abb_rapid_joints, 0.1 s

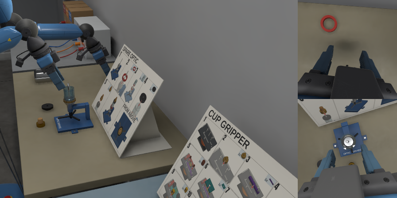R joints -25 5 106 0 -86 0, 506 -18 177, 38 18 -91, 43 -90 0, 63. L joints 23 12 76 0 -63 0, 562 418 62, 39 16 -91, 39 -92 0, 64. Torso joints 845. Base. Camera 1040 -1197 702, -15 89 -42, 98 17 2
T_ROB_R: MoveAbsJ [-24.8,4.5,106.4,0.2,-86.0,-0.4], vmax, fine, tool0;
T_ROB_R: g_MoveTo 62.5;
T_ROB_L: MoveAbsJ [22.8,12.0,76.1,0.0,-63.1,-0.1], vmax, fine, tool0;
T_ROB_L: g_MoveTo 64.0;
Set_torso [845.0];
Set_base [0.0,0.0,0.0];

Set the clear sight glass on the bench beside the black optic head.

T_ROB_R: MoveAbsJ [-24.4,7.2,100.1,0.2,-82.2,0.1], vmax, fine, tool0;
T_ROB_L: MoveAbsJ [22.8,11.9,76.3,0.0,-63.1,-0.2], vmax, fine, tool0;
